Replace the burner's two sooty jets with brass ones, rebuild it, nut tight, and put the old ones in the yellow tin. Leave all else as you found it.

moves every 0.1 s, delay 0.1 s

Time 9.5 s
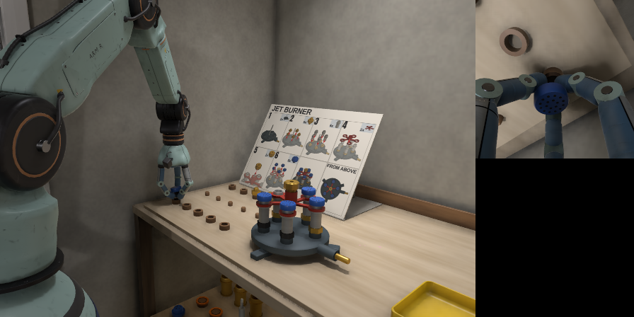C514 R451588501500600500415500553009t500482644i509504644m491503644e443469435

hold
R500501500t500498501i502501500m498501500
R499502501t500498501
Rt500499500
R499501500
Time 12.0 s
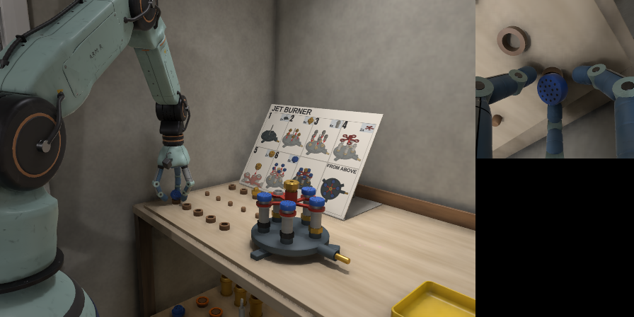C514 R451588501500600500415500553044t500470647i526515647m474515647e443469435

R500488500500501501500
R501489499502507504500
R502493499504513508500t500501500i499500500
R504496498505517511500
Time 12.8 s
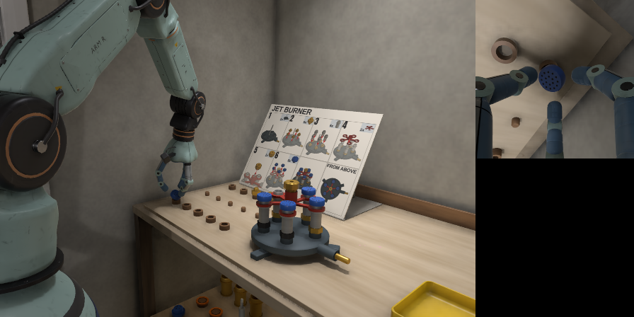C514 R453582500478597513443477579042t500471647i525514647m475514647e451465428

R506498498502520517500
R506499497501519517500
R506500497500518518500
R506501497499518518500
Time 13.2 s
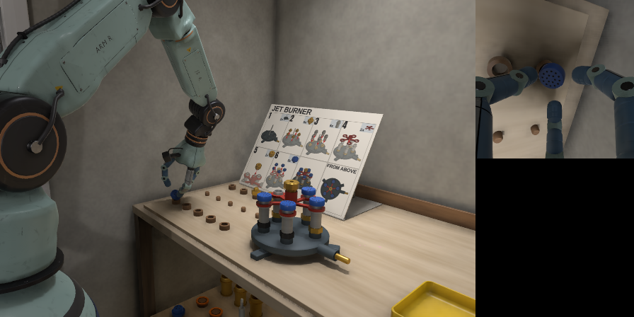C514 R455581499460588524476465591042t500471647i526514647m475514647e458466426

R506502497498518518500
R504503497498514516500
R503504498498510513500
R502503499499505507500
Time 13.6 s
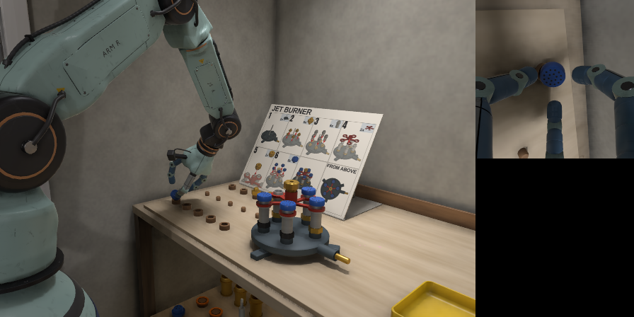C514 R456582498446577532507466594042t500471647i526514647m475514647e464470426

R501501500499502503500
hold
hold
R496505501
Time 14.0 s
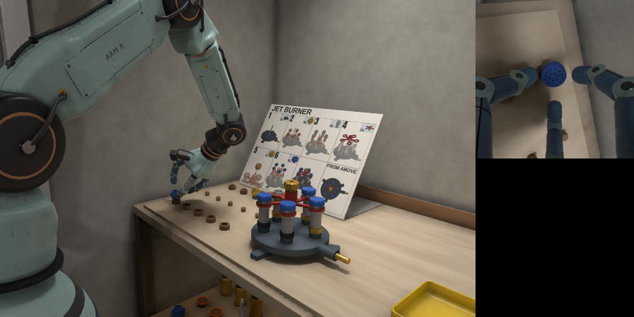C514 R457582498443575533511467594042t500471647i526514647m475514647e465471426

R492510503
R491511504
R492509504
R495505503
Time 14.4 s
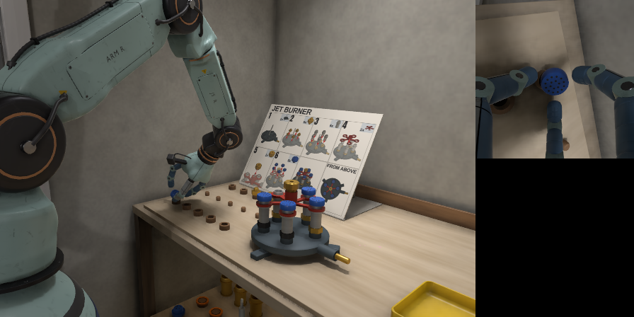C514 R454586499443575533511467594042t500471647i526514647m475514647e464473428

hold
hold
Rt500505500i495498500m504498500
hold
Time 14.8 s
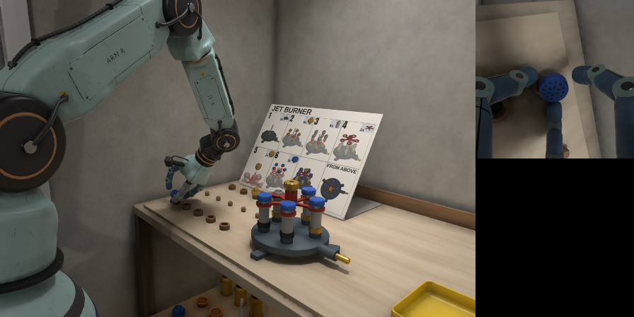C514 R453587500443575533511467594040t500472647i525514647m476514647e464474429

Rt500505500i495498500m504498500
Rt500505500i495497500m504498500
Rt500505500i496497500m504498500
Rt500500499i496497500m504497500
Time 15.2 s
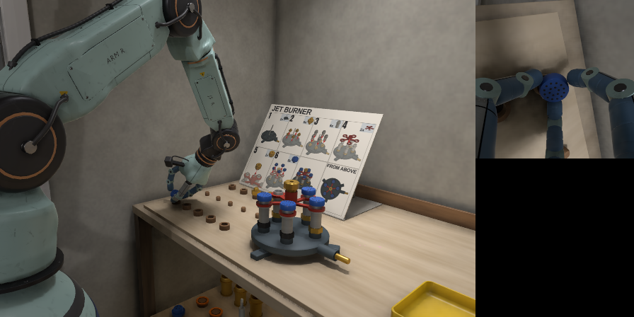C514 R453587500443575533511467594029t500477647i519511647m480512647e464474429

Rt500502499i498499499m502499499
Rt500507498i493496497m507496497
Rt500511496i489494494m511494494
Rt500513495i486492493m514492493
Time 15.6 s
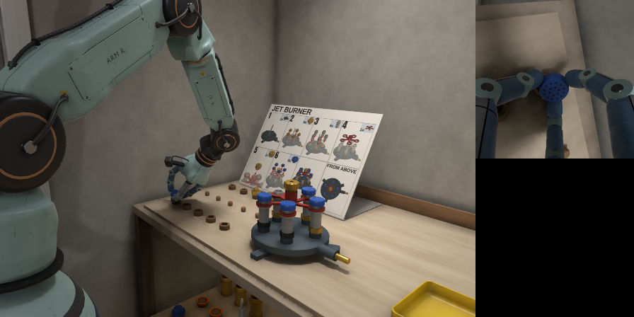C514 R453587500443575533511467594027t500478647i518510647m481511647e464474429

Rm514491493
hold
hold
R500494500m513491493
R500488500500500499500
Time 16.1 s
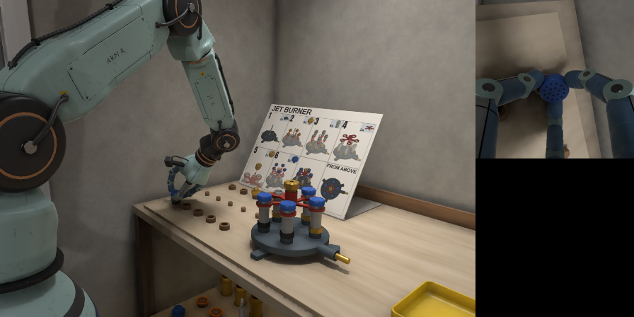C514 R453586500443575533511467594026t500479647i517510646m481511646e464473428

R499489500497500494500
R498494501493500488500
R497498501491499484500
R497499502489499482500
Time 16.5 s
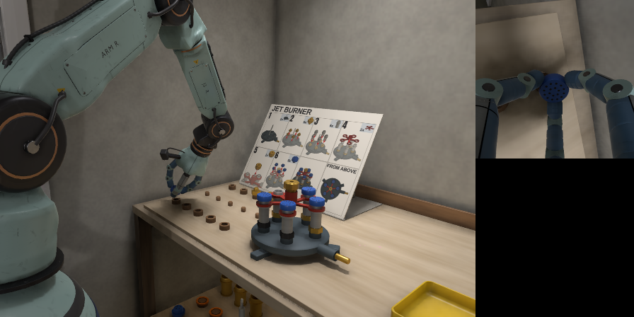C514 R452584500455586526506474596026t500479647i517510646m481511646e458468427

R497499502488499481500
R497500503489499480500
R497502502489499480500
R497502502489500481500
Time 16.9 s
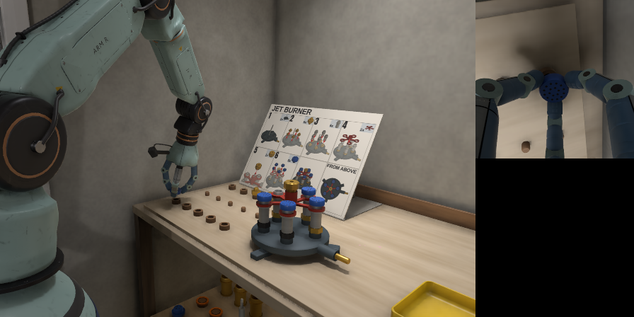C514 R452584500482598511500489599026t500479647i517510646m481511646e449466430

R498502502491500484500
R498501501493499488500
R499501500496499493500
R500500500498500497500
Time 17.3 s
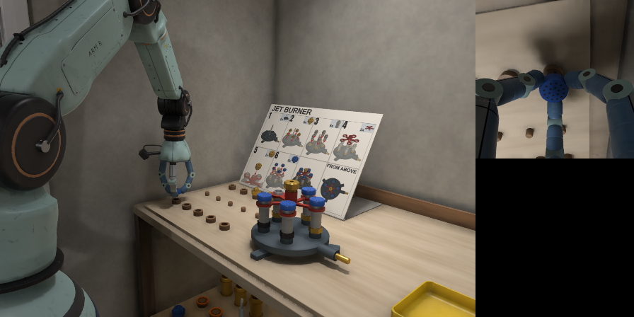C514 R452585501500600501498499600026t500479647i517510646m481511646e443467433

hold
hold
R500501500
R500502500
R500503499
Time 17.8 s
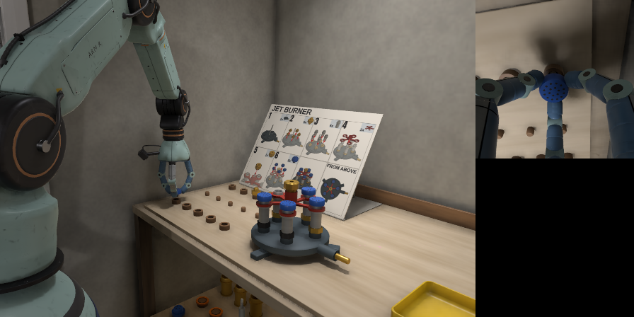C514 R452585501500600500498500600026t500479647i517510646m481511646e443468434

R500504499
R500505500
R500505500
R500504500
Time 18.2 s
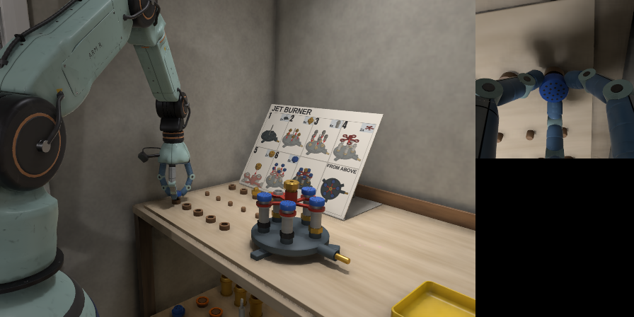C514 R451587501500600500498500600026t500479647i517510646m481511646e443469435

R500504500
R500505500
R500505500
R500504500
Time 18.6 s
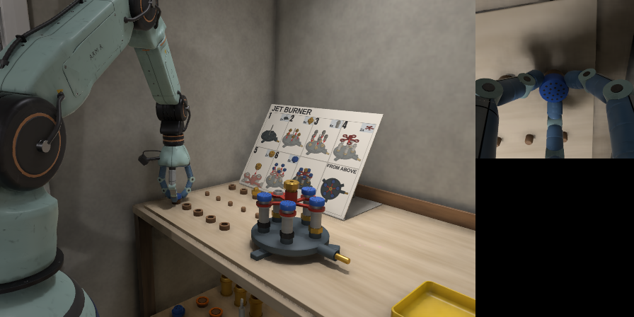C514 R452589501500600500498500600026t500479647i517510646m481511646e443470435

R500503500i488492494m513490493
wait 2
Rt500506497i494496497m507495497
R500501499t500501500i499500500m501500500
Rt500498500i502501500m498501500
R500499500t500496500i503502500m497502500
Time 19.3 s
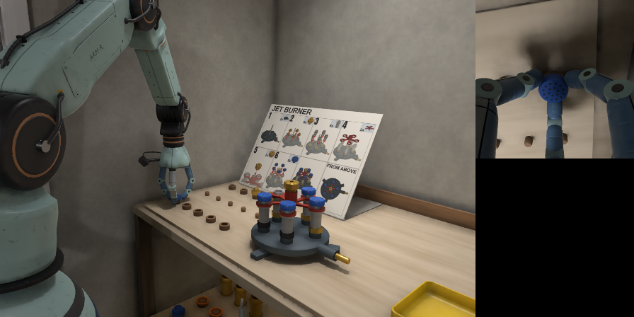C514 R452589501500600500498500600029t500477647i518511646m480512647e443470435

R500494500t500493500i507504500m494503500
R501488498t500494500i507504500m494503500
R509483490t500497500m497502500
R518479480500499500500
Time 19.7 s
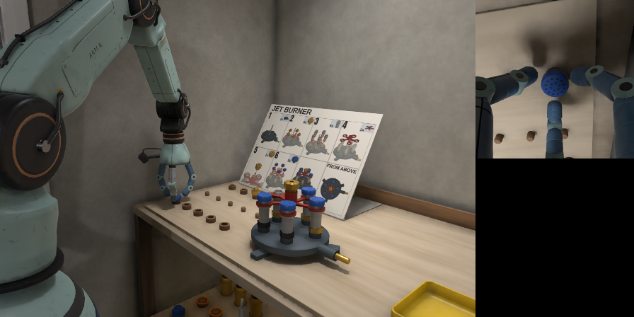C514 R453585499500600500498500600043t500470647i525515646m474515647e444466433

R525477472500498500500
R530477467500497500500
R532478464500497500500
R531480464499497500500
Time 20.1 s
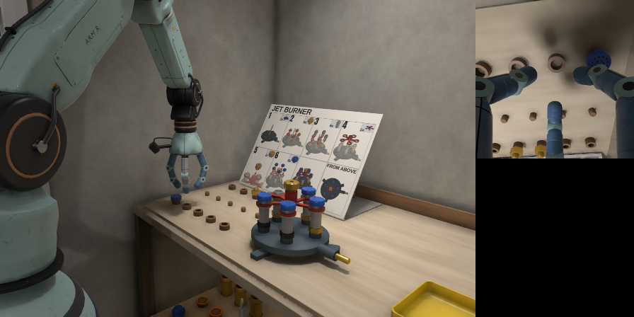C514 R466575485500600501494499600044t500470647i526515646m474515647e449456421

R532481464499497500500
R532482464499497500500
R533483463499497500500
R532485463499497500500
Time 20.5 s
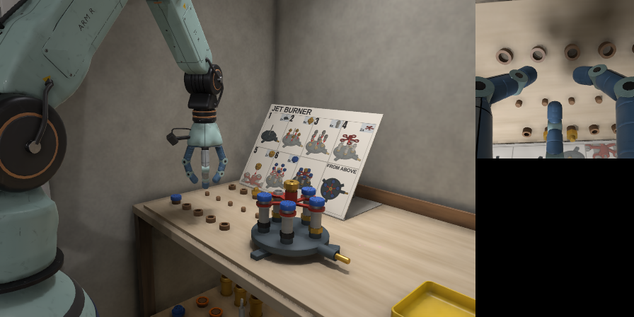C514 R480567469500600501490500599044t500470647i526515646m474515647e452448409

R533485463500497500500
R533486463500497500500
R532488463499497500500
R534490462499497500500
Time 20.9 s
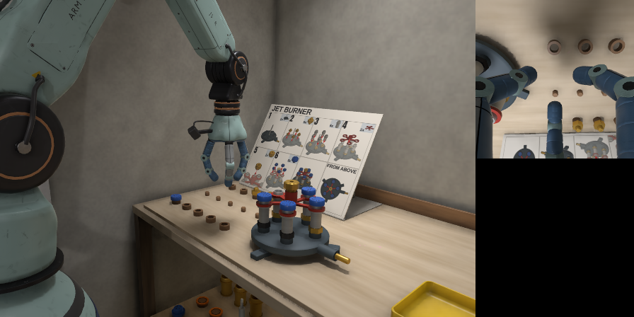C514 R495561453500600501485499599044t500470647i526515646m474515647e455443398

R534493462499498500500
R533496463499498500500
R528500469499498499500
R521503476500498499500
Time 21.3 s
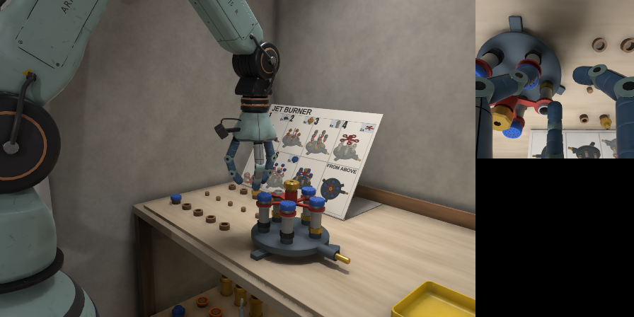C514 R509559437500600500481500598044t500470647i526515646m474515647e458442392

R512503487
R504501496
hold
hold
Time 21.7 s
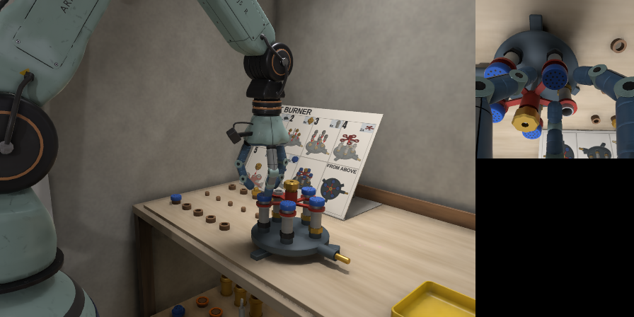C514 R512560434500600501480499598044t500470647i526515646m474515647e459443391

R500506501
R500512501t500503499i497498500m503498500
R500514501t500505499i497498500m504497499
R500513500t500503500m502499500
